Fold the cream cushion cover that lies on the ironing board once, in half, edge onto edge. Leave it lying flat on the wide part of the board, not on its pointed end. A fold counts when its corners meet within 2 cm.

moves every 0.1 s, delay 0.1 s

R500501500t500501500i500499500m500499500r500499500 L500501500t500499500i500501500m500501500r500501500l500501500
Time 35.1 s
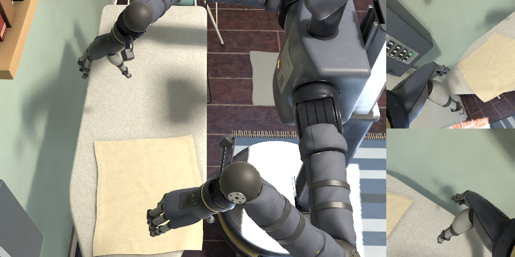C556 R443740457500600500400500501096t515488623i521606624m504606625r487607622l472604602e497720527 L497728347500600500600500498096t515512623i521394624m504394625r487393622l472396602e576734325

R502505494t500509501i500491501m500491500r500491500l500493504 L500505503t500491501i500509501m500509500r500509500l500507504
R506511485500499500500t500511501i500487501m500488500r500488500l500491505 L499510509t500489501i500513501m500512500r500512500l500508504
R510519474500497500500t500515501i500486501m500488500r500488500l501491504 L498516514t500485501i500514501m500512500r500512500
R512524466500497500500t500513500i500488500m500488500r500488500l501490504 L497520518500499500500t500487500i500512500m500512500r500512500l501507503
R514527462500497500500t500513500i500489500m500488500r500488500l500492503 L497523520t500487500i500511500m500512500r500512500l501508503
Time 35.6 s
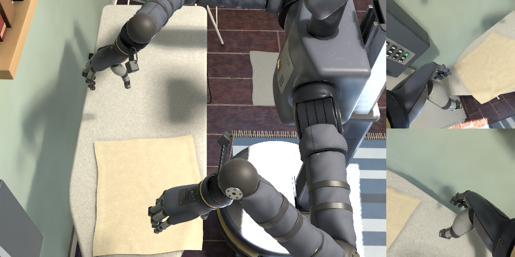C556 R447747447500600500400500498071t515504624i521589626m504592625r488592622l473593608e496724521 L496733353500600500600500499071t515496624i521411626m504408625r488408622l472405607e577736325

R514527461500496500500t500513500i500490500m500488500r500488500l500487502e501504475 L496524521t500487500i500511500m500512500r500512500l500515502
R514527461500496500500t500512500i500488500m500488500r500488500l500487500e502494475 L497524521500499500500t500488500i500512500m500512500r500512500l500515501
R514528461500495500500t500510500i500489500m500488500r500488500l500490499e503485475 L497524521t500490500i500511500m500512500r500512500l500512500
R514530462499494500500t500501500i500498500m500499500r500494500e504485477 L497524522t500493500i500506500m500505500r500505500l500505500
R513532465499494500500t501511498i500494499m500497499r500495500l500496500e504497477 L496525522500499500500t500498500i500504500m500505500r500505500l500505500
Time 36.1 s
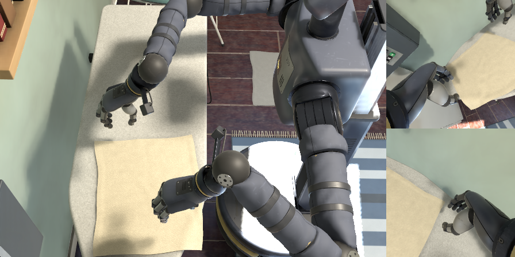C556 R454762426500600500401501490039t515519624i521573626m504575625r488574622l472577609e497722507 L494746364500600500600500500038t515480624i521428626m504426625r488426622l473424609e577738326

R509535475500495500500t500503500i500497500m500496500 L496523521t500498500l500503500
R504538489500496500500i500497500m500495500 L497520518500499500500t500497499i500504499
R501533498t500501500i500498500m500499500 L498516514t500498500i500501500
R500524501t501513497i500493498m500498499 L499510510i500499500
R500513500t500499500i500501500m500499500 L500505505
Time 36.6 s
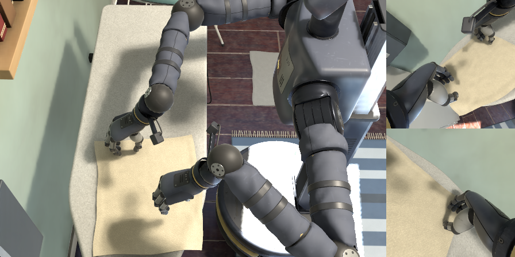C556 R456778419500600500401500484029t515526624i521569625m504572625r488571622l472574609e498730502 L493755373501600499600499502032t515477624i521430625m504429625r488428622l472427609e576735325

R501506500 Li500499500
R501506500500500500500t499492502
Rt499493502i500503501
Rt499493501
Ri500504501m500500501
Rt499492501 L499502499
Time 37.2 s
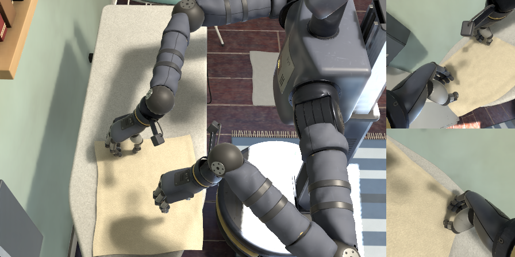C556 R456778419499600500401499484029t515525624i521569625m504571625r488571622l472574609e498730503 L493755373500600500600500502033t515477624i521429625m504429625r488428622l472427609e576735325

Rt499492501 L498503499
Rt499492501i501505501
hold
Rt500492501
Ri501505501
R501506503i501506501
R498505512501501499500
R495504522t499492501
